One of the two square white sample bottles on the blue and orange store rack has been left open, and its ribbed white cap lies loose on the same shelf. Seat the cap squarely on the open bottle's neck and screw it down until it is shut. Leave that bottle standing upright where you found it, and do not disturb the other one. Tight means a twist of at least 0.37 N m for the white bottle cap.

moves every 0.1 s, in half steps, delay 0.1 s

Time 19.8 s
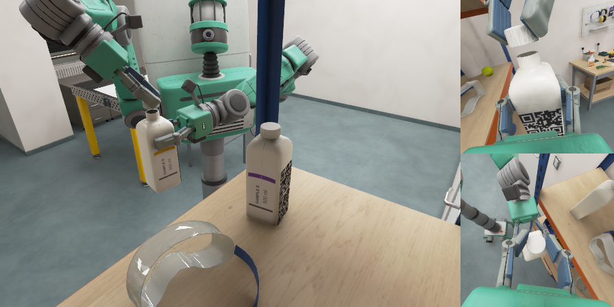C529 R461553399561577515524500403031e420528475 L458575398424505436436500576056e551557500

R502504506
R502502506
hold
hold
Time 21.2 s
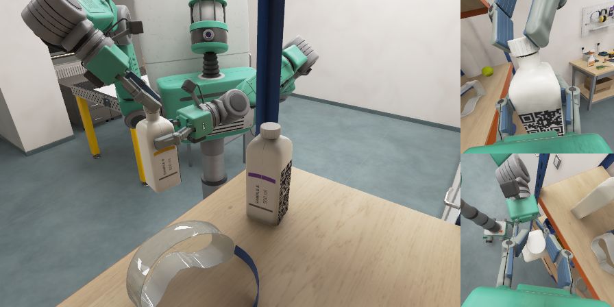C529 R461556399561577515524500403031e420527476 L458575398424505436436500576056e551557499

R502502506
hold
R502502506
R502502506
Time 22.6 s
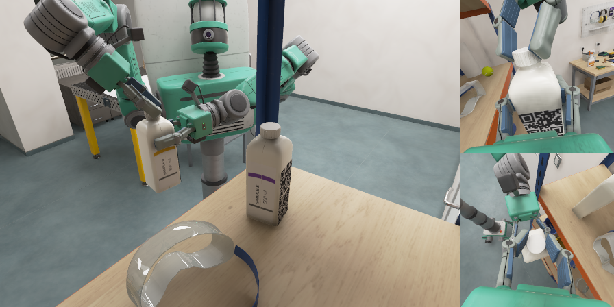C529 R461558399562577515524500403031e420527476 L458575398424505436436500576056e551557499

hold
hold
R501498504498500507500
R501498504494500523500
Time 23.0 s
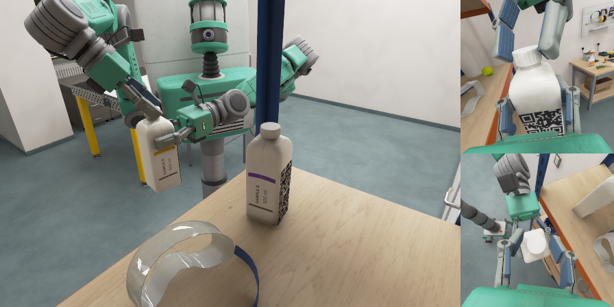C529 R461559399561578515524500403048e420527476 L458575397424505436436500576056e551557500

R501498504491500534500
R504498505490500536500
R502500506490500536500
R499500504492500536500
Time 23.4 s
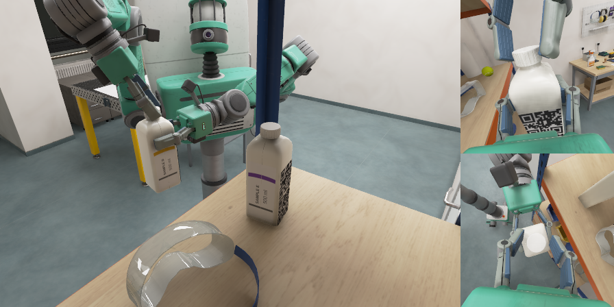C529 R461559399538592509524500403048e430528478 L458575398424505436436500576056e551557500

R499500504492500536500e550518494
R499500502490500536500
R499500504490500536500
R499498504492500536500
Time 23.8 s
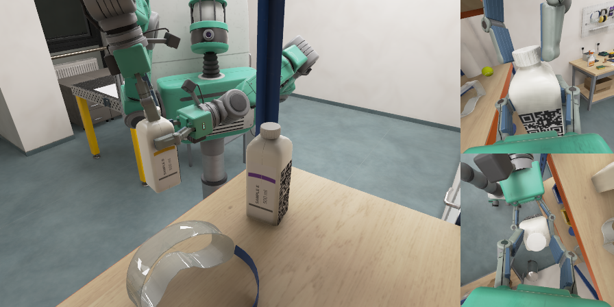C529 R461560399516599504524500403048e438530478 L458575398424505436436500576056e551557499

R499498504491476528500
R499498504494434514500
R497498505499404504500
R497498505500394500500
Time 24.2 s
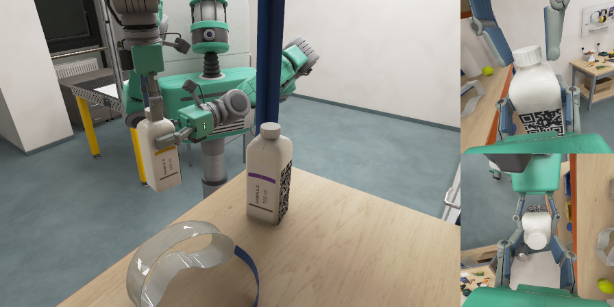C529 R460560399499600500561500421048e442531479 L459575398424505436436500576056e551557499

R499496504499392498500
R501496504500392500500
R504496505500392500500
R504498505500392500500
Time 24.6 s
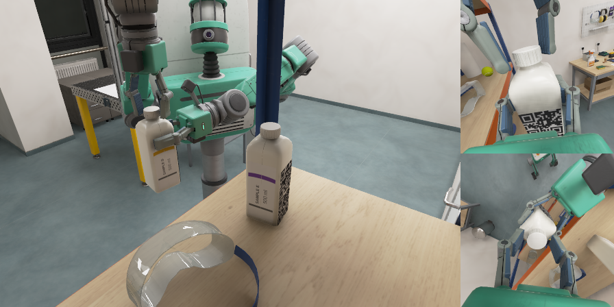C529 R460560399500600500598500478048e437530478 L458575398424505436436500576056e551557499

R502498506500392500500
R502496506500392500500
R501496504500392500500
R501496504500394500500
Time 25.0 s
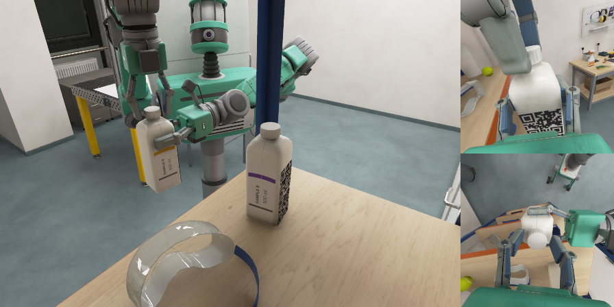C529 R460560399500600500583500556048e431529477 L458575398424505436436500576056e551557499

R502498506500392500500
R502498506500392500500
R502496506500394500500
R501496504500392500500
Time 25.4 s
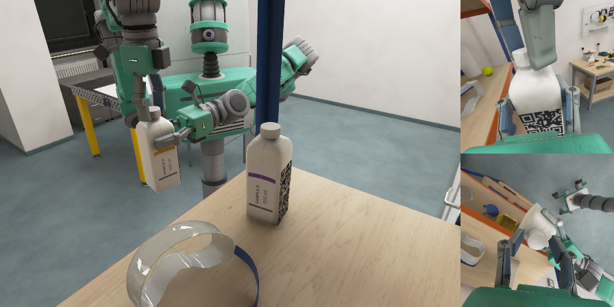C529 R460560399500600500519500598048e425529474 L458575398424505436436500576056e551557499

R501498504500392500500
R501498504502392499500
R502498506500392500500
R502496506500394500500
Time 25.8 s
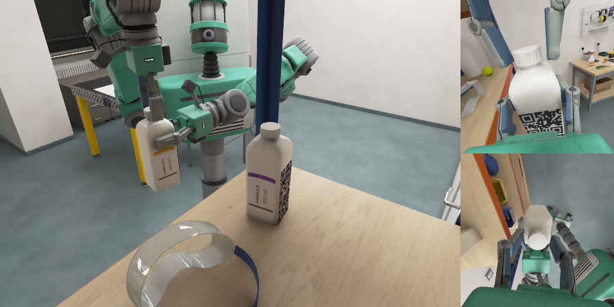C529 R460560399500600500442500582048e420531470 L458575398424505436436500576056e551557499

R502496506500392500500
R504498505500392500500
R501498504500392500500
R501496504500392500500
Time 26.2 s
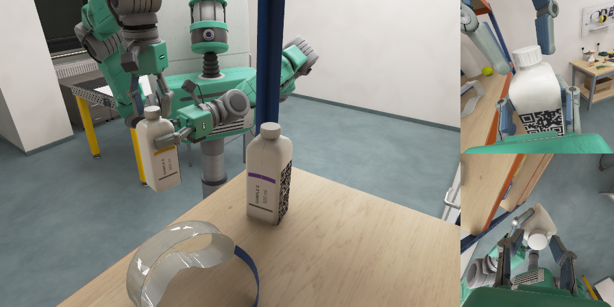C529 R460560399500600500401500515048e416532467 L458575398424505436436500576056e551557499

R501496504500406500500
R502498506500430500500
R502498506500458500500
R502496506500482500500
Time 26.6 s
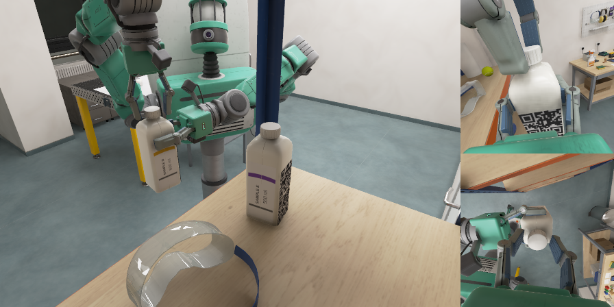C529 R460560399500600500411500454048e413535464 L458575397424505436436500576056e551557500

hold
hold
R502498506500500500460
R502498506500500500460
R501496504500500500460
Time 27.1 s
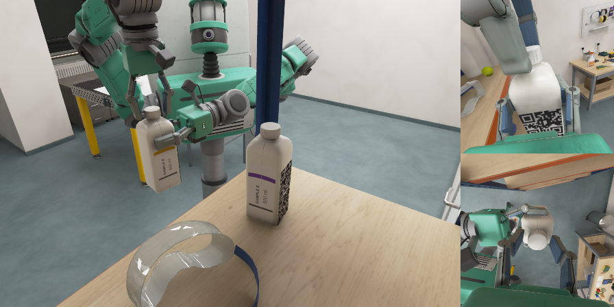C529 R460560399500600500412500452048e413535464 L458575398424505436436500576056e551557499

R501496504500500500460
R502498506500500500467
hold
hold
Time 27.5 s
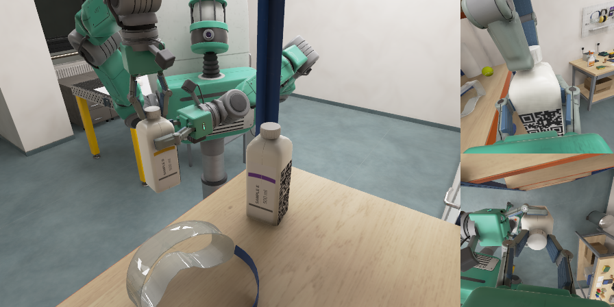C529 R460560399500600500412500452032e413535464 L458575397424505436436500576056e551557499

hold
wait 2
R501498504498526501500
R501498504498554501500
R502498506500582500500
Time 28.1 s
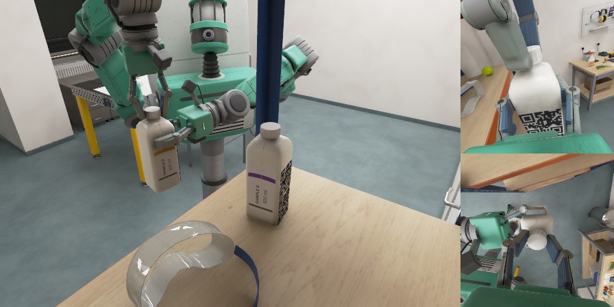C529 R460560399500600500405500469032e413534465 L458575397424505436436500577056e551557499

R502498506500602500500
R502498506501610502500
R502498506501612502500
R502498506499612502500
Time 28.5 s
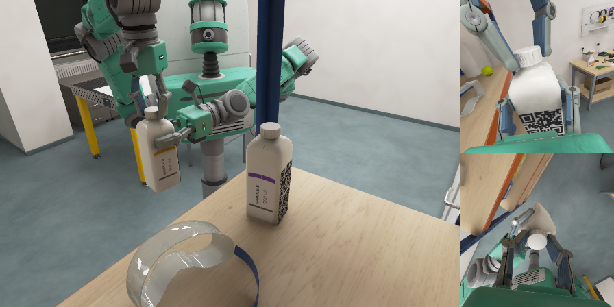C529 R460560399500600500407500536032e416532467 L458575398424505436436500577056e551557499

R502498506499612502500
R502498506500612500500
R501498504500612500500
R501498504501612502500
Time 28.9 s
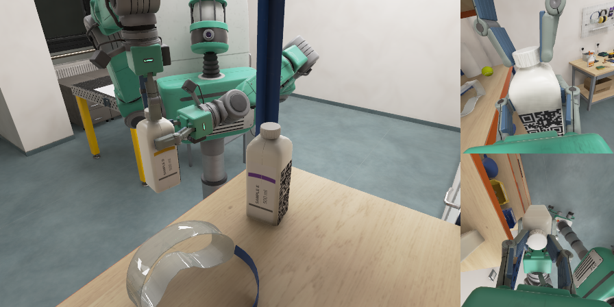C529 R460560399501600500473500596032e421530472 L458575398424505436436500577056e551557499

R501498504501612502500
R503498503501614502500
R502498506501614502500
R502498506498612501500
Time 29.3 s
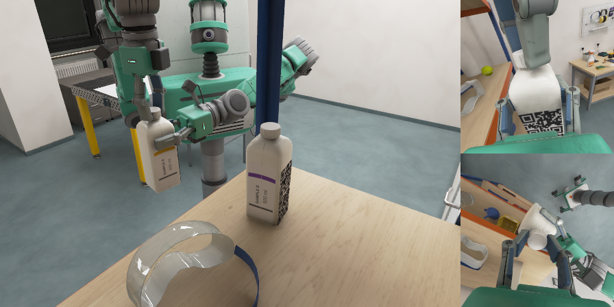C529 R460560399500600500554500584032e427529475 L458575398424506436436499576056e551557499

R501498504498612501500
R501498504500612500500
R501498504500612500500
R501498504500612500500
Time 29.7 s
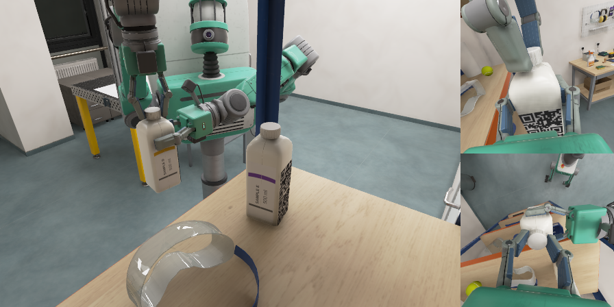C529 R460560399500600500596500528032e432529477 L458575398424506436436499576056e551557499

R501498504500612500500
R501498504500612500500
R503498503500612500500
R503498503498612501500
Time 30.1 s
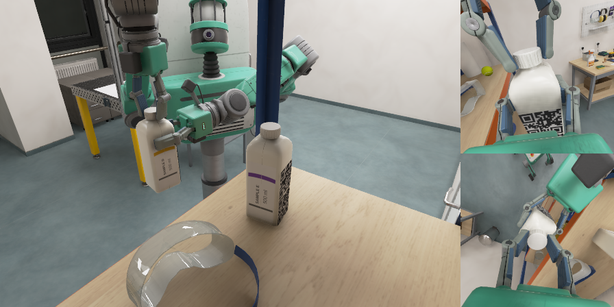C529 R460560399500600500585500448032e438530479 L458575398424506436436500577056e551557500

R501498504498614501500
R501498504500614500500
R501498504500610500500
R501498504501596502500
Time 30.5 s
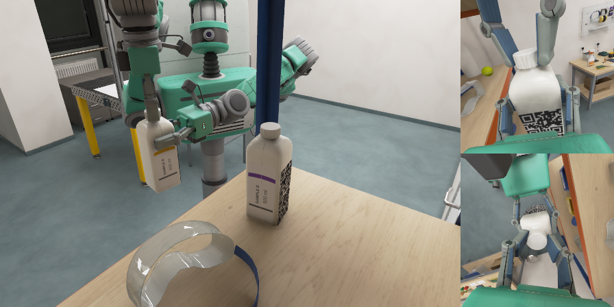C529 R460561399500600500518500402032e444531480 L458575398424506436436500577056e551557499

R501498504499580502500e509510489
R501498504498558501500
R501498504500540500500
R499498504500520500500
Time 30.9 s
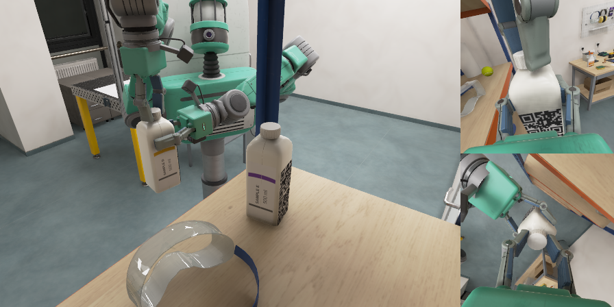C529 R460561399500600500463500407032e447533480 L458575398424506436436500577056e551557499

R501498504
hold
hold
R501498504500518500500e492504488
R501498504500536500500
